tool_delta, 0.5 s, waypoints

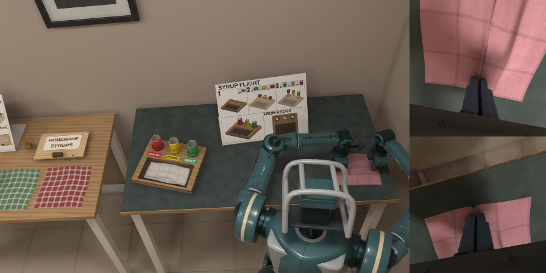R 602 1534 1072, 0 100 0, -3 0 -100, 2. L 444 1534 1079, 0 100 0, -4 0 -100, 2. Base. Camera 1547, -7 76 65, 100 10 0

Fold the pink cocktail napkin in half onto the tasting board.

R502500451499500500501 L500501453500500500501 B500500500
